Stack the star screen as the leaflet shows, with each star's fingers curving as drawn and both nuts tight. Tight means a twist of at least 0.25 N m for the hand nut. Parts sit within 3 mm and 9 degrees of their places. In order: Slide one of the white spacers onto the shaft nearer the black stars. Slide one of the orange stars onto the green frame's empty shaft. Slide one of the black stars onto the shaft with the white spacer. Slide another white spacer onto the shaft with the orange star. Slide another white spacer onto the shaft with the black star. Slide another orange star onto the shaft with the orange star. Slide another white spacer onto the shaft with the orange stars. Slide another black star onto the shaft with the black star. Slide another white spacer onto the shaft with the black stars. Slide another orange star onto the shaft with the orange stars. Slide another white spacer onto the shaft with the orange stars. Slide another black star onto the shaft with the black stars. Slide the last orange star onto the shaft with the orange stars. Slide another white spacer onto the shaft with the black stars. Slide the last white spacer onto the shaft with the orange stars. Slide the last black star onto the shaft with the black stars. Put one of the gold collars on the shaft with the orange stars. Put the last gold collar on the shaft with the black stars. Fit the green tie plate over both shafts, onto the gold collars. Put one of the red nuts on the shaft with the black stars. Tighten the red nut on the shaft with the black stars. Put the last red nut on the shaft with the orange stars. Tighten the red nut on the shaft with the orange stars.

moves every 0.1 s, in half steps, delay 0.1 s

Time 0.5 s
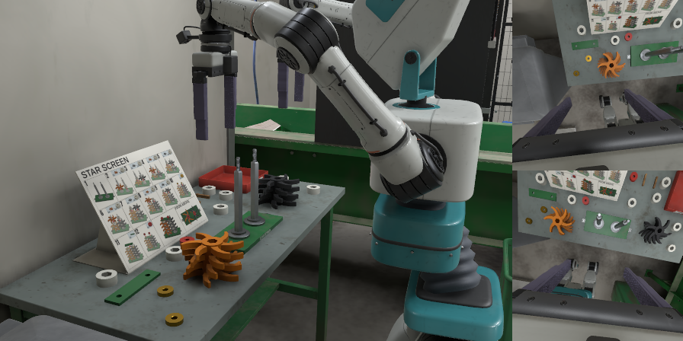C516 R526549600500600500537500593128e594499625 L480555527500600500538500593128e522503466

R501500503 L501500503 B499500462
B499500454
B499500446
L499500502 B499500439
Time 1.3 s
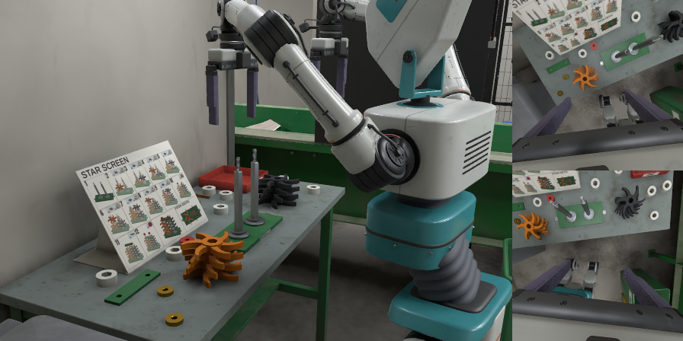C516 R556550622500600500566500575128e627499624 L488555569500600500566500575128e508503495

B499500421
B499500421
B499500423
B499500426
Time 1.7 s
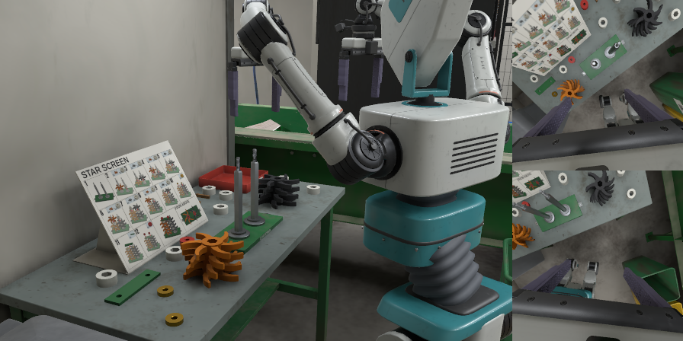C516 R582550632500600500582500557128e650499616 L503555596500600500582500557128e505503520

L500500500 B499501429
B499501433
B500500439
B500500446
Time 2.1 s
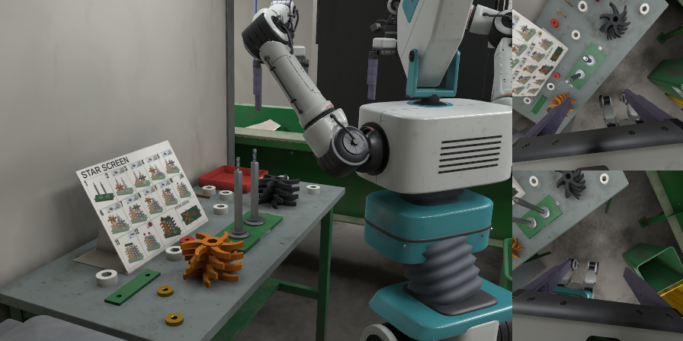C516 R605550634500600500593500538128e670499604 L521555617500600500593500537128e506503542

B499500454
R498500499 B499500462
L499500497 B500500470
L498500499 B500500480
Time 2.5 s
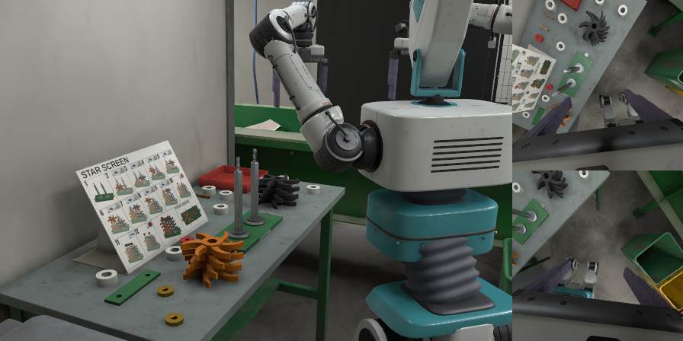C516 R620549633500600500597500525128e681499594 L534555627500600500597500525128e510503557

R497500501 B500500490
L496500499 B504500496
B514500496
B529500492
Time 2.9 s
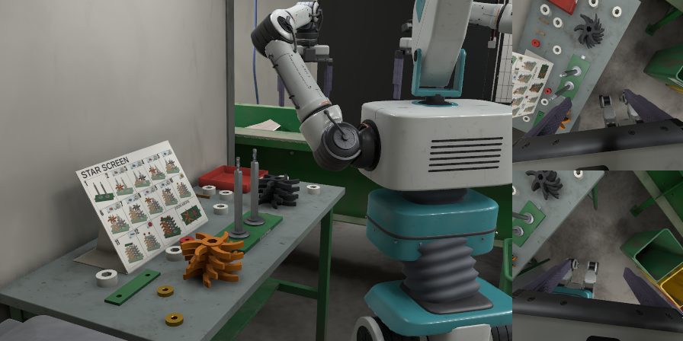C516 R623549634500600500598500522128e683499592 L537555630500600500598500522128e511504561

B543499488
B552499486
B556499485
B555499485
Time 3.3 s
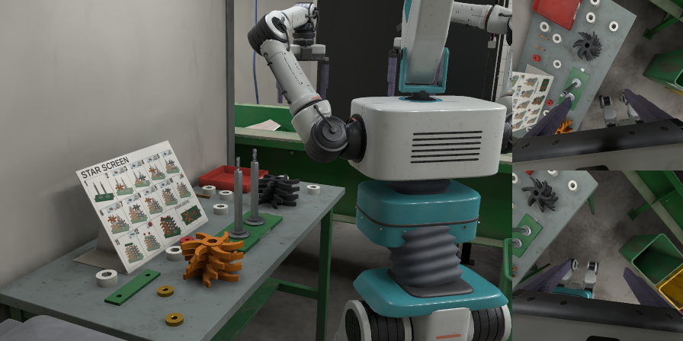C516 R623550653500600500598500518128e682499606 L537555653500600500598500518128e508504581

B550500486
B540500489
B526500493
B510500497
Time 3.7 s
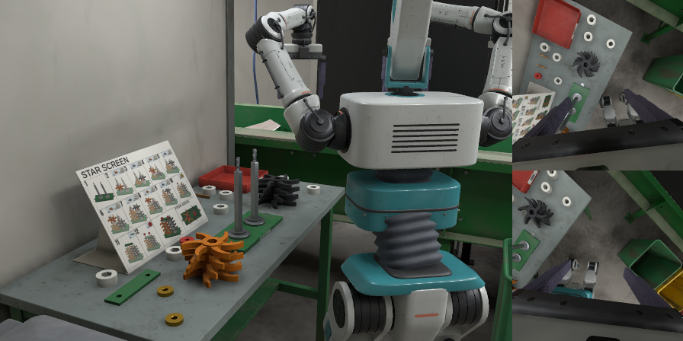C516 R624550673500600500599500514128e681499625 L537556676500600500599500514128e506504607

B501500503
B499500512
B501500522
R497502503 L497502501 B504500530
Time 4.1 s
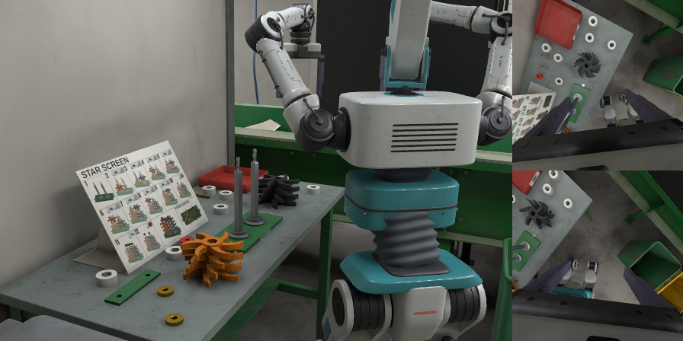C516 R621549674500600500599500517128e680499628 L535555675500600500599500516128e506504609

B506500538
B506500546
B507500554
R498500499 L498500499 B507500560
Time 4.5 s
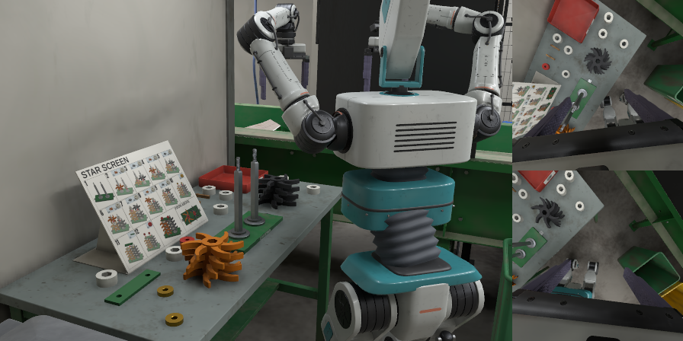C516 R607550678500600500596500529128e671499639 L521555668500600500596500529128e501503599

R497500501 B508500565
L498500499 B508501570
B509501574
B509501577
